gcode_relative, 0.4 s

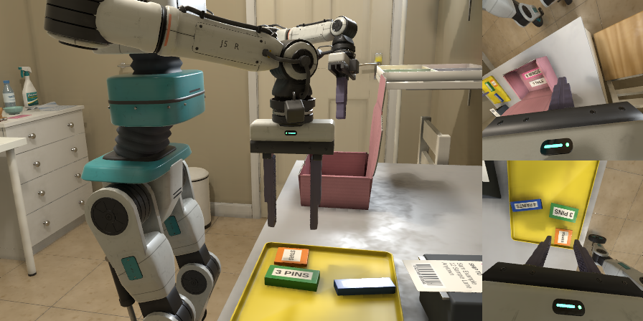R 432 -383 80, 0 0 -100, -100 0 0, 58. L 503 219 160, -1 -34 -94, 28 90 -33, 0. Base. Camera 508 -1043 361, -23 94 -26, 97 23 -4

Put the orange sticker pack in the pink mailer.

T1 G91 G1 X0.2 Y-1.2 Z-46.0 A0.0 B0.0 C0.0 S70.2
T2 G91 G1 X0.0 Y0.0 Z0.0 A0.0 B0.0 C0.0 S0.2
